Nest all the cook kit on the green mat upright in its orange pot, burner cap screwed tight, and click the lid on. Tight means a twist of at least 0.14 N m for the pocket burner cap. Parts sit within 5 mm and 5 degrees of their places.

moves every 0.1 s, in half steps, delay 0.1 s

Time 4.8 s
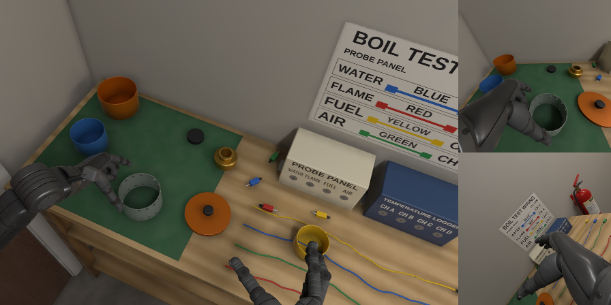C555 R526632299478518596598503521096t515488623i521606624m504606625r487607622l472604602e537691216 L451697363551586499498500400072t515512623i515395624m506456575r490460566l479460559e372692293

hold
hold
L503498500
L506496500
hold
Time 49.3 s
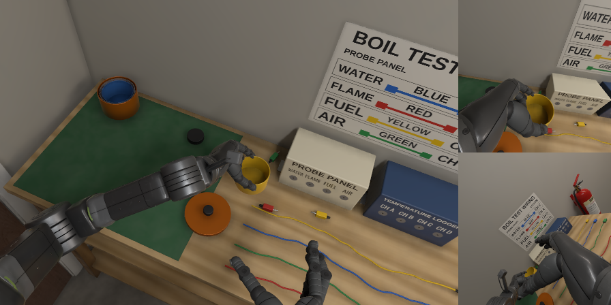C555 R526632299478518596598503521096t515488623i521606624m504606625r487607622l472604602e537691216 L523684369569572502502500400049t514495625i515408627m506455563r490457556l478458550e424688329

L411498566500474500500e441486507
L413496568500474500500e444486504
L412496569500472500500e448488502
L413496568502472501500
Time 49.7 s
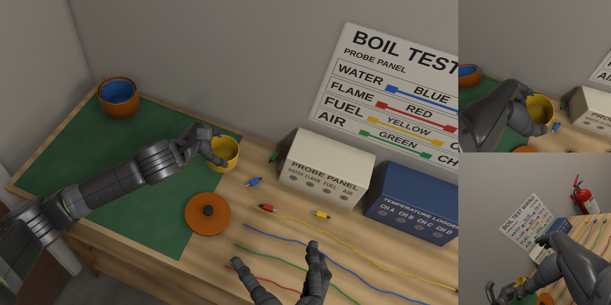C555 R526632299478518596598503521096t515488623i521606624m504606625r487607622l472604602e537691216 L506683384568572514520500402049t514495625i515408627m506455563r490457556l478458550e412686330

L410498568500474500500
L410496568500474500500
L412496569500474500500e460484500
L414496566502472501500e466482503
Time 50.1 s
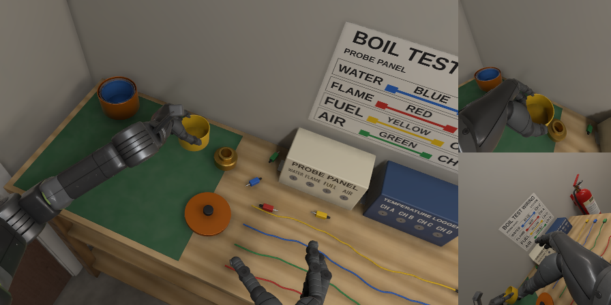C555 R526632299478518596598503521096t515488623i521606624m504606625r487607622l472604602e537691216 L485683400564572527539500408049t514495625i515408627m506455563r490457556l478458550e401683330

L413496568502472501500
L414498566500474500500
L412496569500474500500
L413496568502474501500e483484504
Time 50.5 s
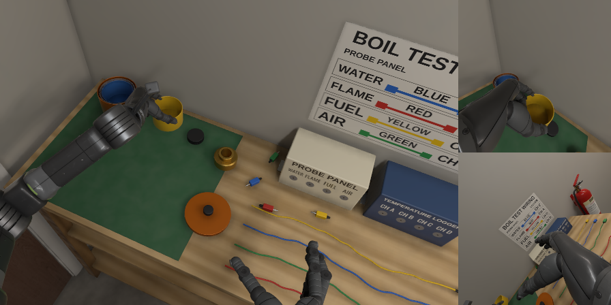C555 R526632299478518596598503521096t515488623i521606624m504606625r487607622l472604602e537691216 L470683413559572537553500415049t514495625i515408627m506455563r490457556l478458550e397680330

L412496569502472501500e488482508
L413498568500472500500e491482511
L412496569500472500500e497482513
L414496569502474501500t504460493e501480514
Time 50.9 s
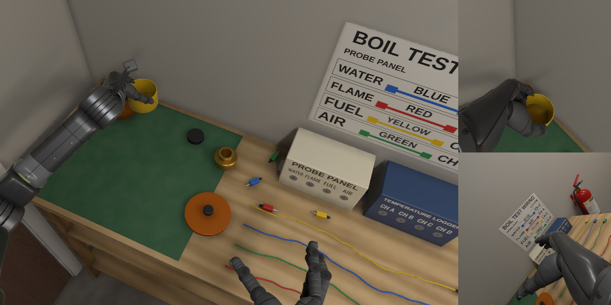C555 R526632299478518596598503521096t515488623i521606624m504606625r487607622l472604602e537691216 L450683429550572548570500428049t514495625i515408627m506455563r490457556l478458550e394676332

L417500566502474501500e507482514
L426506558500476500500e510486513
L444514544500482500500e511492509
L464520527502488501500e507498504
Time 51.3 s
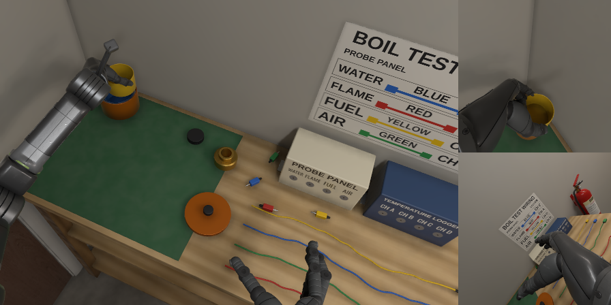C555 R526632299478518596598503521096t515488623i521606624m504606625r487607622l472604602e537691216 L434685442542572555580500440048t515495625i515408627m506455563r490457556l478458550e395673335

L482514511
hold
hold
hold
hold
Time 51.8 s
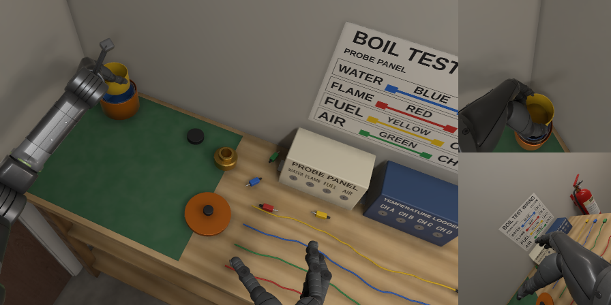C555 R526632299478518596598503521096t515488623i521606624m504606625r487607622l472604602e537691216 L432687443540572557581501442048t515495625i515408627m506455563r490457556l478458550e396673335

hold
L501496498
hold
hold
L503498497
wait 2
L501502496
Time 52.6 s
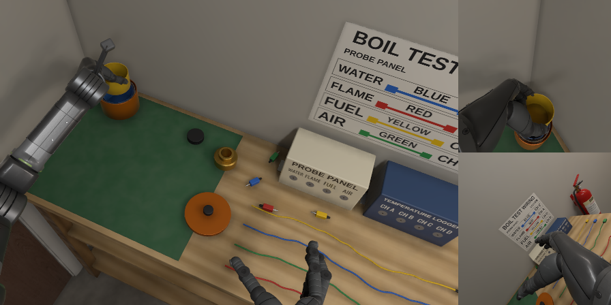C555 R526632299478518596598503521096t515488623i521606624m504606625r487607622l472604602e537691216 L432687443540572557581501442048t515495625i515408627m506455563r490457556l478458550e396673335

L500508494
L500516494
L500522494
L501534496
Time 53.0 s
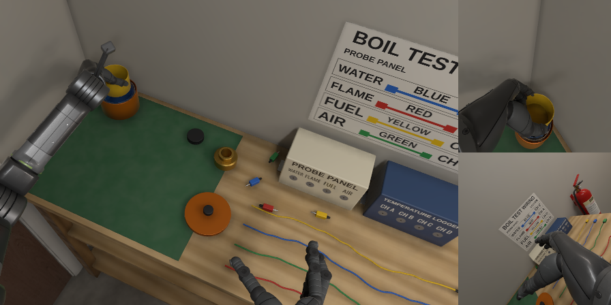C555 R526632299478518596598503521096t515488623i521606624m504606625r487607622l472604602e537691216 L432690443540572557581501442048t515495625i515408627m506455563r490457556l478458550e396675334

L501542498
L501544498
L501536498
L500520497
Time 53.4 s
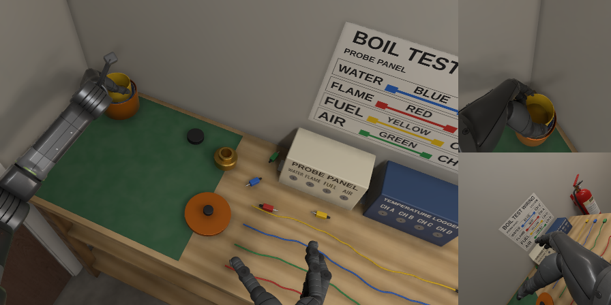C555 R526632299478518596598503521096t515488623i521606624m504606625r487607622l472604602e537691216 L432698443540572557581501442048t515495625i515408627m506455563r490457556l478458550e397678332

hold
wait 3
Lt503470497i502530500
L501494498t501490500i500510501
Lt500501500i500499500
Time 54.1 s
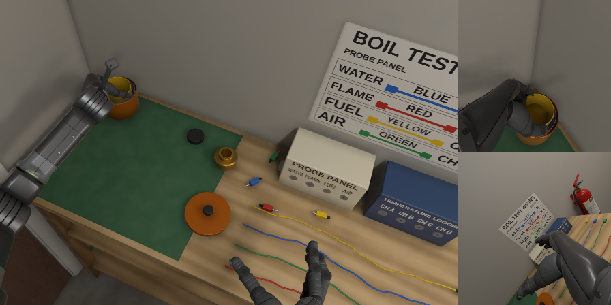C555 R526632299478518596598503521096t515488623i521606624m504606625r487607622l472604602e537691216 L432700443540572557581501442049t515495625i515408627m506455563r490457556l478458550e397679332

L501490498i500499500
L507476495497504500500t500501500i500499500
L518460492495510503500t500501500i500499500
L534456485491520508500t500507500i500497499m500501502r500501501l500501501
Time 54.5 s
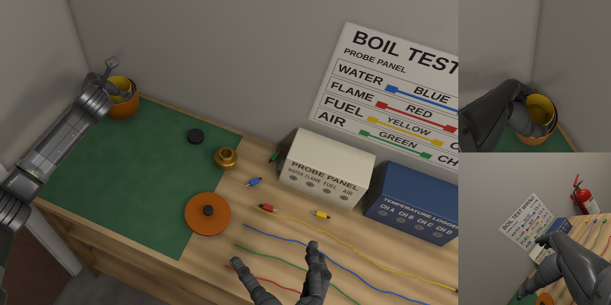C555 R526632299478518596598503521096t515488623i521606624m504606625r487607622l472604602e537691216 L433699443540573556581500441053t515498625i515405627m506455563r490457556l478458550e397678332

L547462479487528512500t500514498i500492498m500501506r500501502l501503503e496470520
L555470476484532515500t500512498m500502507r500502506l500501504
L558478476483534517500i500492498m500501507r500501504l501501506
L561486476484534518500i500495499m500500505r500501506l501501505
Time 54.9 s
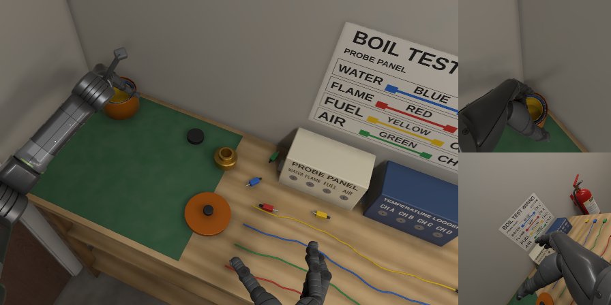C555 R526632299478518596598503521096t515488623i521606624m504606625r487607622l472604602e537691216 L441692439542580543570501429066t515509624i515400625m506457568r490458558l478460553e396673335

L561490476486534519500m500499504r500501505l500500503
L559492474487534518500i500499500r500501503l500500502
L559494474487534518500r500500502
L561496476489536519500
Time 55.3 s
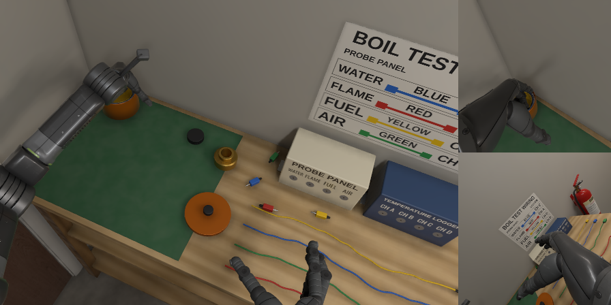C555 R526632299478518596598503521096t515488623i521606624m504606625r487607622l472604602e537691216 L453690434539588525552501415070t515512623i515396624m506456574r490460565l478460558e401669339

L561496476490534521500l501500501
L562494474492534522500
L563494473493534523500
L562496474495534522500
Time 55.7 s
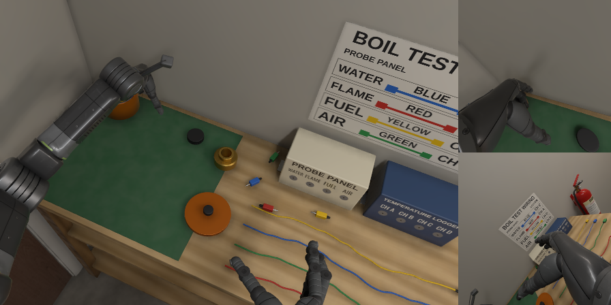C555 R526632299478518596598503521096t515488623i521606624m504606625r487607622l472604602e537691216 L465690429530595510530500405071t515512623i515395624m506456574r490459566l479461559e408667342

L563498473497534521500
L563498473497534521500
L564500471499534523500
L563502473500534521500
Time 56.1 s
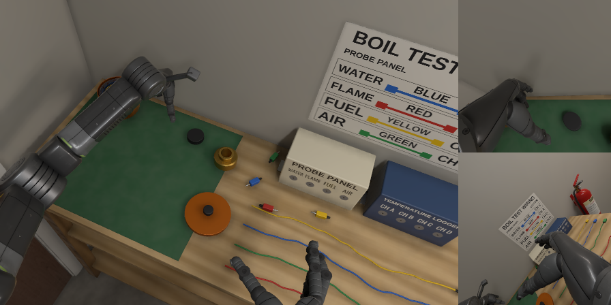C555 R526632299478518596598503521096t515488623i521606624m504606625r487607622l472604602e537691216 L477690423516599501507500400071t515512623i515395624m506456574r490459566l479461559e417666344

L559506474501530520500
L552510476503524515500
L540514481502516510500
L522510490500508506500
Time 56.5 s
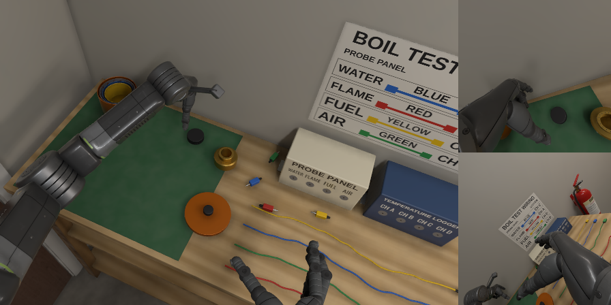C555 R527632299478518596598503521096t515488623i521606624m504606625r487607622l472604602e537691216 L489693418502600500484500401071t515512623i515395624m506456574r490459566l479461559e426665344

L510502495
hold
hold
hold
hold
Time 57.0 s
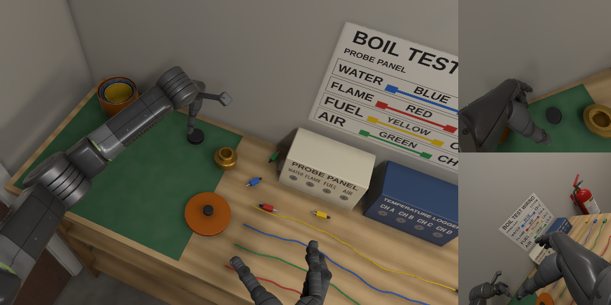C555 R526632299478518596598503521096t515488623i521606624m504606625r487607622l472604602e537691216 L491694417500600500482500402071t515512623i515395624m506456574r490459566l479461559e428665344

L497496497
hold
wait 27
Li502500500m500500505
Li504499500m499497523
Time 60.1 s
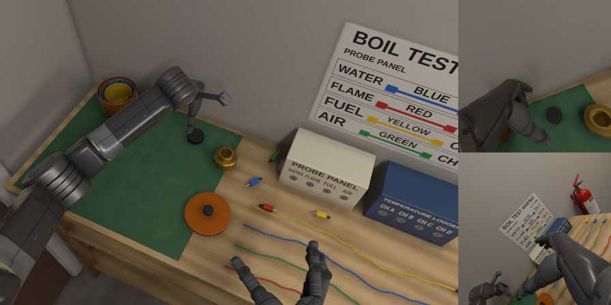C555 R526632299478518596598503521096t515488623i521606624m504606625r487607622l472604602e537691216 L491694418500600500482500402071t515512623i516395624m506456575r490459566l479461559e427665344

Li507499500m499475543
Lt500501500i507499500m500443543
Lm501442526
Lm501466506
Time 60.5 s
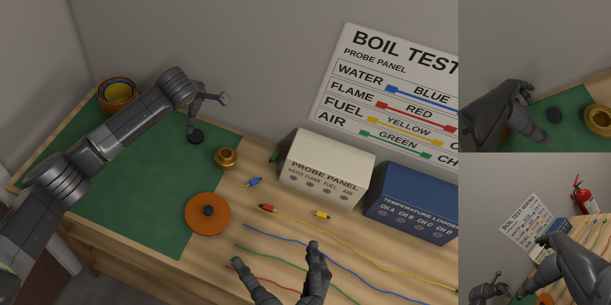C555 R526632299478518596598503521096t515488623i521606624m504606625r487607622l472604602e537691216 L491694418500600500482500402091t515512623i523394624m505418624r490459566l479461559e427665344

Lm501486499
hold
L500500497t500497501i500507501m500504500
L500520494t500491501i500513501m500512500
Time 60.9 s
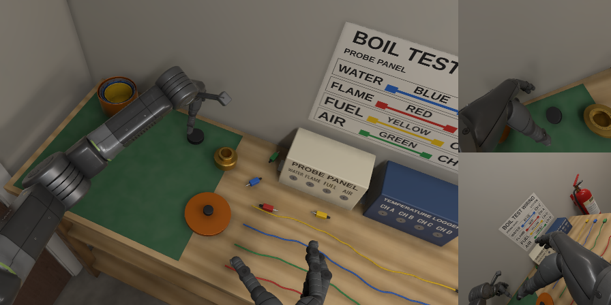C555 R526632299478518596598503521096t515488623i521606624m504606625r487607622l472604602e537691216 L491694418500600500482500402096t515512623i524396625m506395625r490459566l479461559e427665344

L500542494t500489501i500515501m500513500
L500562494502502501500t500489500i500511500m500512500
L500566497t500490500i500505500m500506500e492520491
L501558496t500494500i500502500m500504500
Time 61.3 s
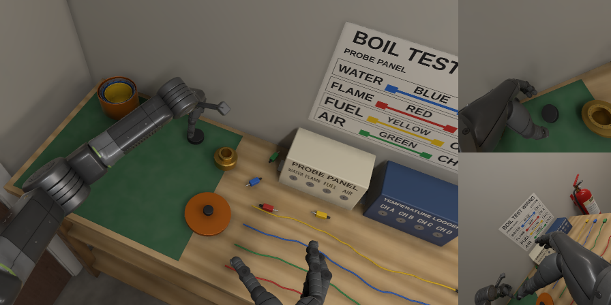C555 R526632299478518596598503521096t515488623i521606624m504606625r487607622l472604602e537691216 L491703417500600500482500402074t515499624i524412625m506410625r490459566l479461559e427668343

L500542497t500495500i500502500m500502500
L500534494t501491500i499505500m500505500r500500498l500500499
L500532497t500499500i499500500m500501500r500501500l500501500
L500528497i500498500r500500501
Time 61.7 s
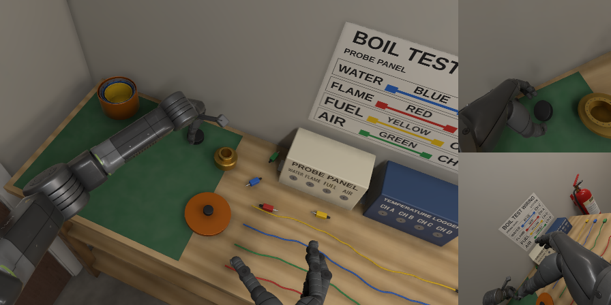C555 R526632299478518596598503521096t515488623i521606624m504606625r487607622l472604602e537691216 L491713417500600500482500402061t515490624i523415625m506414625r490460565l479461559e426672341

L500526497r500500501l500500501
hold
L500502497
hold
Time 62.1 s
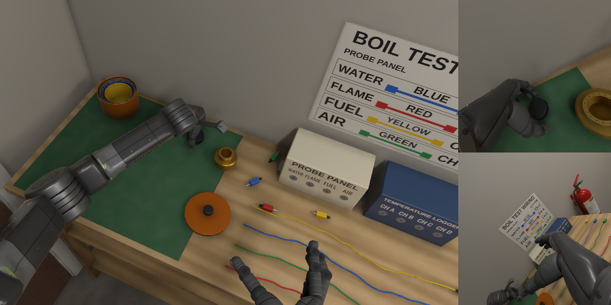C555 R526632299478518596598503521096t515488623i521606624m504606625r487607622l472604602e537691216 L491717417500600500482500402066t515494624i524413625m506413625r490460566l478461560e427673340

hold
Lt500496500i500503500m500503500
Lt500494500i500505500m500505500
Li500505500
Lt500495500i500505500m500505500
Lt500496500i500505500m500505500
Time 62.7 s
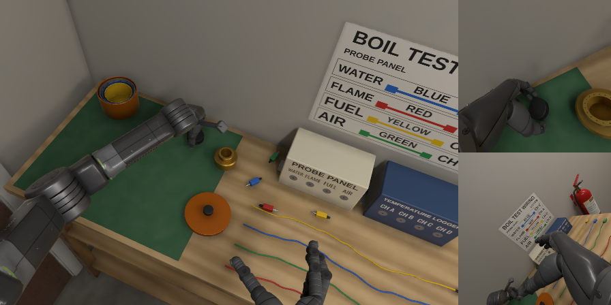C555 R526632299478518596598503521096t515488623i521606624m504606625r487607622l472604602e537691216 L491717417500600500482500402056t515488624i524417625m506418625r490460566l478461560e426673340

Lt500496500i500505500m500505500
Lt500496500i500505500m500505500
Lt500496500i500505500m500505500
Lt500496500i500505500m500505500
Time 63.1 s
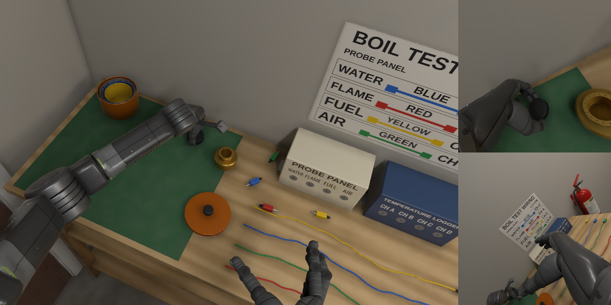C555 R526632299478518596598503521096t515488623i521606624m504606625r487607622l472604602e537691216 L491717417500600500482500402045t515484624i524424625m506424625r490460566l478461560e426673340

L500498497t500492499m500503499l501500499
Lt502476495i499510498m500509497r500500497l501500498
Lt504462488i498517495m500516494l501500497
Lt504460487i498519495m499518494r500500497
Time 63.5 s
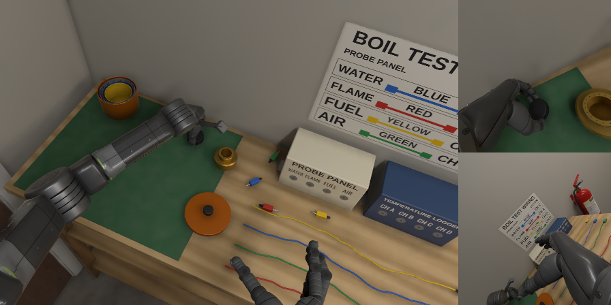C555 R526632299478518596598503521096t515488623i521606624m504606625r487607622l472604602e537691216 L491717417500600500482500402041t515482624i524425625m506426625r490460564l479461558e426673340

Lt504460486i498522494m499520493r500500497l501500497
L500496497r500500497
Lr500500497l500500498
Lr500500497l500500498
